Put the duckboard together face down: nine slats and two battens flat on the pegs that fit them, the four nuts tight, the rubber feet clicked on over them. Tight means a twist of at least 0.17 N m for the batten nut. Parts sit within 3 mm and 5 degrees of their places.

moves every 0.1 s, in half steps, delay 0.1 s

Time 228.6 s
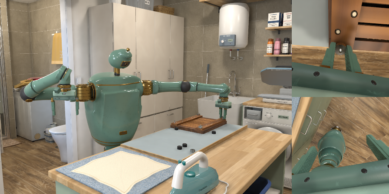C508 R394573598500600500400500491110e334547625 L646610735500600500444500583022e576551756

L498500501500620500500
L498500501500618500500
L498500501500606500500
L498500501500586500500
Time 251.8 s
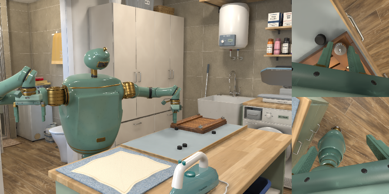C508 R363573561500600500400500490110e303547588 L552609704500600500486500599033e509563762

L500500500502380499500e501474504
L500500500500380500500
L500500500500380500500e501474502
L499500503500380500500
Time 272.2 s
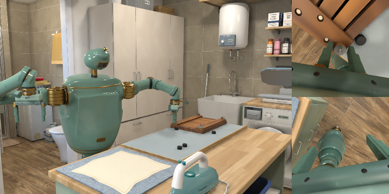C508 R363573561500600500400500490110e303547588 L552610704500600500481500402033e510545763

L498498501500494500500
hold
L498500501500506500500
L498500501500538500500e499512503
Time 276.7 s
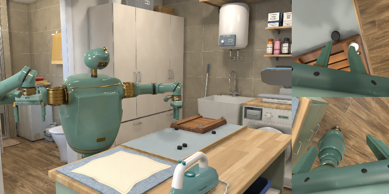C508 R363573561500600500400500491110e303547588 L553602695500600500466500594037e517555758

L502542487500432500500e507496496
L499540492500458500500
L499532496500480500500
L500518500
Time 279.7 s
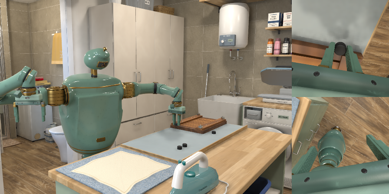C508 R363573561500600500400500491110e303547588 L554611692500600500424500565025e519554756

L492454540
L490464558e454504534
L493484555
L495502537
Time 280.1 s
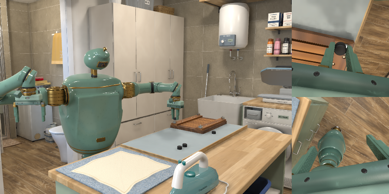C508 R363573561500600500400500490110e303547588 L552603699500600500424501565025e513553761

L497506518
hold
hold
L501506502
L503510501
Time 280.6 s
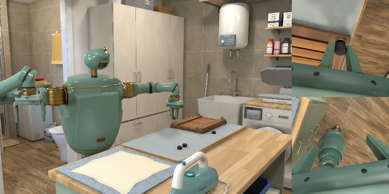C508 R363573561500600500400500491110e303547588 L552603704500600500424500565025e509554763

L503512501499498498500
L500512500
L498516501
L501514502
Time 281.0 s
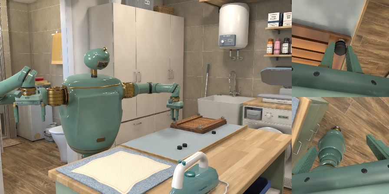C508 R362573561500600500400500490110e303547588 L552605704501600500424501565025e509555763

L501508502
L501508502
hold
hold
L501502502
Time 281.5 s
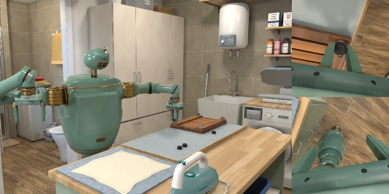C508 R362573561500600500400500491110e303547588 L552606704501600500424501564025e509555763

L501500502
L501498502
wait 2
L501498502500500500514
L501498502500500500511
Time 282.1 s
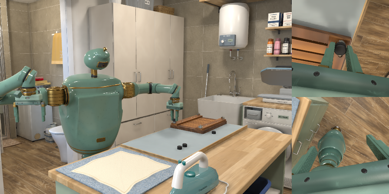C508 R363573561500600500400500491110e303547588 L552606704501600500424501564025e509555763

hold
hold
L501488496
L499468490500496500500e512494492
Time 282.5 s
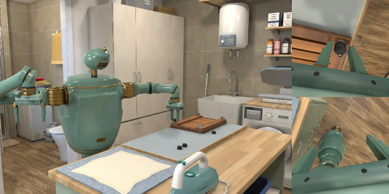C508 R363573561500600500400500490110e303547588 L552606705501600500423501564036e509555763

L498460461500484500500
L494468418500466500500
L493484382500454500500
L491496370500448500500
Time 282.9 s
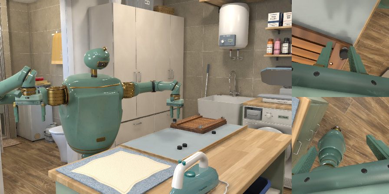C508 R362573562500600500400500491110e303547588 L551599693501600500414501551036e516551759

L491502370500446500500
L491504370498446501500
L491506368498446501500
L491508368498446501500
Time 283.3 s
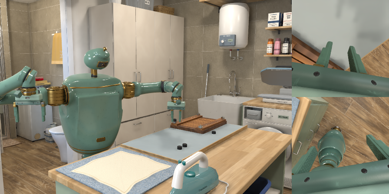C508 R363573561500600500400499491110e303547588 L550600668500600501402500519036e535549739

L493512370499446498500e549506379
L494514372499448498500
L494512372497448499500
L491516370497446499500
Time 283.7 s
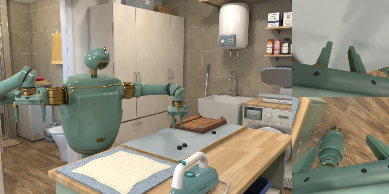C508 R363573561500600499400499490110e303547588 L548603637499600501403500475036e546551713

L492518372499446498500
L494520372497448499500
L494522380497452499500
L495524394497456499500
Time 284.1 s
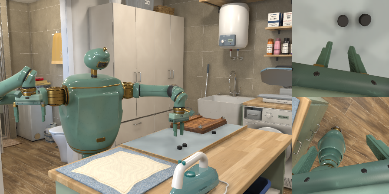C508 R363573561499600500400499490110e303547588 L546607610498600501420499440036e548552685

L497524419499466496500
L500522448497478497500
L502516474497488499500
L504508492
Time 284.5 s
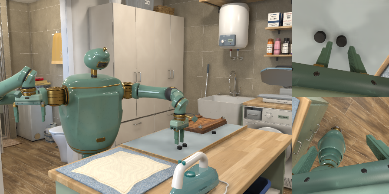C508 R363573561500600500400499490110e303547588 L545612595499600501434500425036e543554667

hold
hold
hold
L502510499
L502520499497500499500
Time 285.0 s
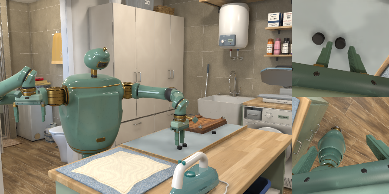C508 R363573561500600500400500491110e303547588 L545613594499600500435499424036e543554667

L501526502
L501524502
L500516500
hold
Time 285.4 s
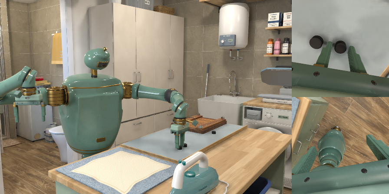C508 R363573561500600500400500491110e303547588 L546618594499600499435499424036e543557667

hold
L501498502500500500464
hold
hold
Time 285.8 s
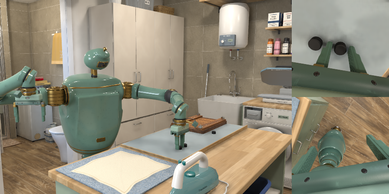C508 R363573561500600500400500491110e303547588 L546619594499600499435499424025e542558667

hold
L498498501
L498486501
L500472500
L500464500
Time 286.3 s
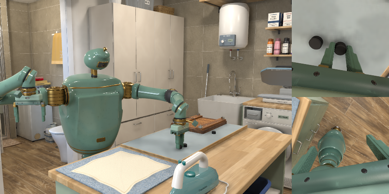C508 R363573561500600500400500491110e303547588 L546618594499600499435499424025e543557667

L501464502
L501476502
hold
hold
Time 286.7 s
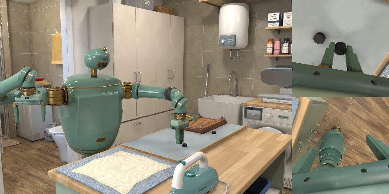C508 R363573561500600500400500491110e303547588 L546611594499600499435499424025e543554667

hold
B499502500
B498509500
B495519500
B492530500
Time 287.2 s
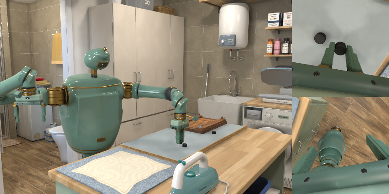C508 R363573562500600500400500490110e304547589 L546611595500600499435499424025e544554668

B490539500
B488545500
B487548500
B487550499
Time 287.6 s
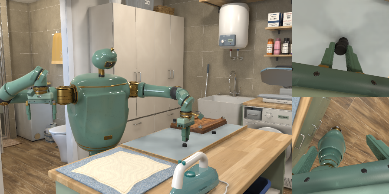C508 R372573573500600500400500491110e314547601 L555611605499600499435499424025e554554681

B487549499
B487546500
B489540500
B492533500
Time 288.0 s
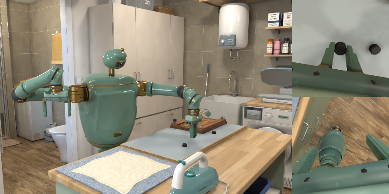C508 R387573591499600500400499491110e327547618 L570611624499600499435499424025e567554697

B494523500
B496512500
hold
hold
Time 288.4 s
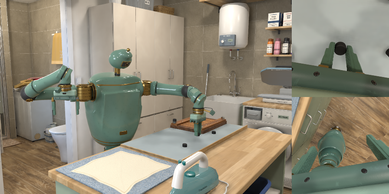C508 R394572599499600499400499491110e334547626 L577612632499600499435499424025e574554705

hold
L501500502
hold
hold
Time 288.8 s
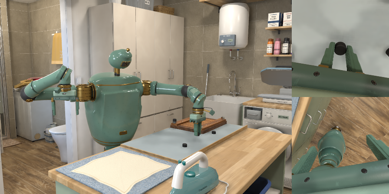C508 R394573599500600500400499491110e334547626 L577611632499600499435499424025e574554705

hold
hold
L501496504
L506486517
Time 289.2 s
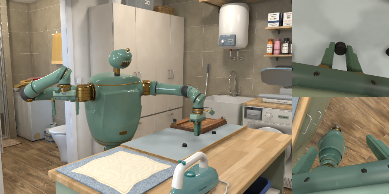C508 R394573599500600500400500491110e334547626 L577611632499600499435499424025e574554705

L512472536
L522464568
L531462595
L539466612
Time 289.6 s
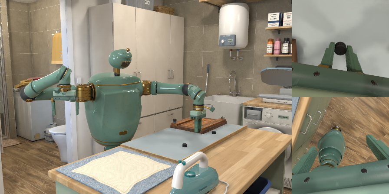C508 R394573599500600500400500491110e334547626 L579607639500600499435499424025e577551713

L539474613
L534484605
L529496587503500501500
L520508561
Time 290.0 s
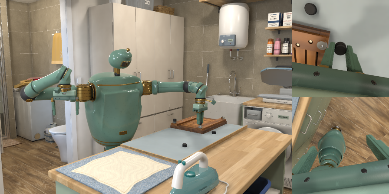C508 R394573599500600500400500491110e334547626 L587601662500600498435499424025e579549735

L512516536
L505512515
hold
hold
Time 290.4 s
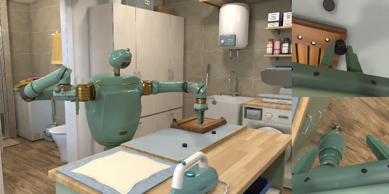C508 R394573599500600500400500491110e334547626 L590603671499600499435499424025e579550743

L501508502
L501516502
L501520502
L500518500
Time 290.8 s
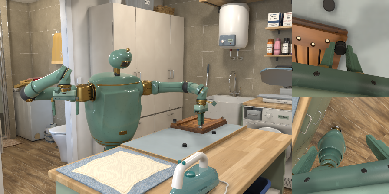C508 R394573599500600500400500491110e334547626 L590605671499600500435499424025e579551743

L500510500
L500508500
hold
L501506502
L501502502
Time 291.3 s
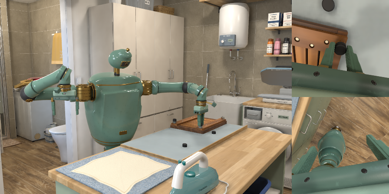C508 R393573600500600500400500491110e334547626 L590607671500600499435499424025e579552743

L501498502
hold
hold
L500498500500500500514
L500498500500500500511
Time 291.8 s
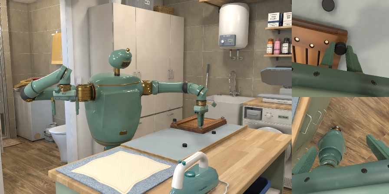C508 R394573599500600500400500491110e334547626 L590607671499600499435499424025e579552743

hold
hold
L500496500
L497478497
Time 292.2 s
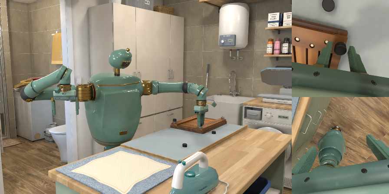C508 R394573599500600500400500491110e334547626 L590606671499600499435499424036e579552743

L491462486
L472464452
L454476418
L443492397
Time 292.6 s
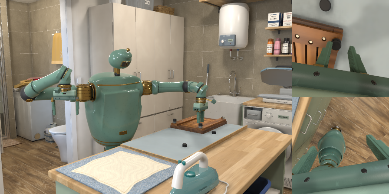C508 R394572600500600499400500491110e334547626 L588601667499600499435499424036e579549739

L442502393
L440508393500500500500
L440512393
L440518393
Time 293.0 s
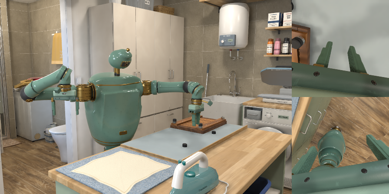C508 R394573599499600500400499491110e334547626 L576600644499600500435500424036e578548717

L442522393
L441524395
L442528399
L450530411
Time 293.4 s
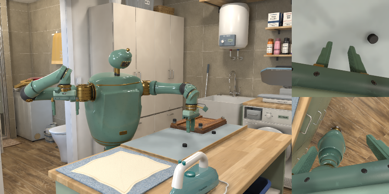C508 R394573599499600500400499491110e334547626 L563605622499600501435500424036e569550694

L459532425
L473528450
L484524471
L496514489
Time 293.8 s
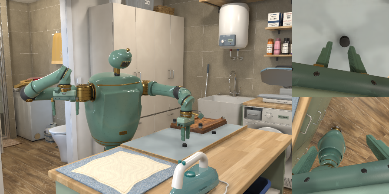C508 R394573599499600500400499491110e334547626 L554611606498600501435500424036e556554678

hold
hold
hold
hold
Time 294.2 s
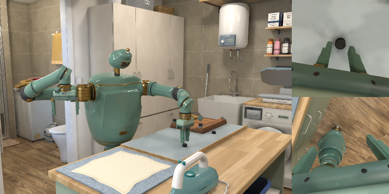C508 R394573599500600500400500491110e334547626 L554613604499600500435499424036e555555677

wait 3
L501510502
L501522502
L501526502
L500524500
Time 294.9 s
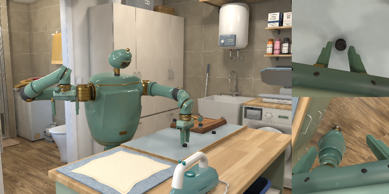C508 R394573599500600500400500491110e334547626 L554615604499600500435499424036e555556677

L500514500
L500506500
hold
hold
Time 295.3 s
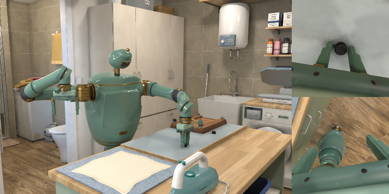C508 R394573599500600500400500491110e334547626 L554619604499600500435499424036e555558677

L499500503500500500464
hold
hold
L500498500
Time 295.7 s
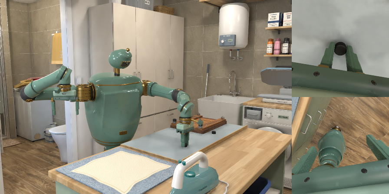C508 R394573599500600500400500491110e334547626 L554619604499600500435499424025e555558677

L500496500
L500484500
L500472500
L500464500
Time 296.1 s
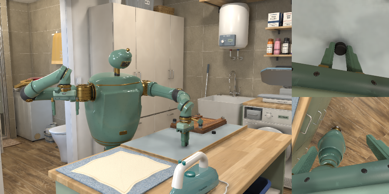C508 R394573599500600500400500491110e334547626 L554617604499600500435499424025e555558677

L501464502
L499478503
L501492502
L500498500
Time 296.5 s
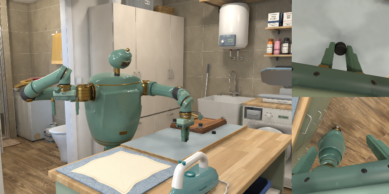C508 R394573599500600500400500491110e334547626 L554612604499600500435499424025e555554677

hold
hold
hold
L513492521
L529484543
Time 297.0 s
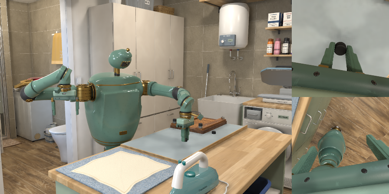C508 R394573599500600500400500491110e334547626 L554612604499600500435499424025e555554677

L551480572
L566482594
L575484608
L576486610
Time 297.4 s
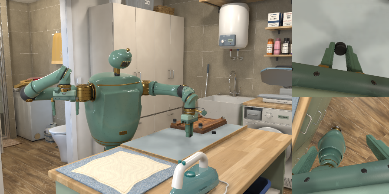C508 R394573599500600500400500491110e334547626 L564608618499600499435499424025e567552691

L576486610
L576488610
L578488611
L578490611
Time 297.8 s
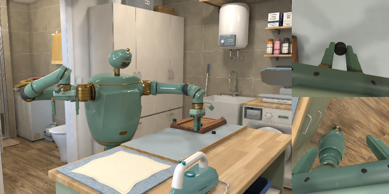C508 R394573599500600500400500491110e334547626 L579605641499600499435499424025e577551714

L578490609500500500500
L576490610
L576492610
L576492610
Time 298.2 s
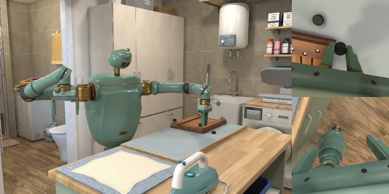C508 R394573599500600500400500491110e334547626 L594603661499600498435498424025e579551735

L577494607
L577494607
L575494608
L575494608
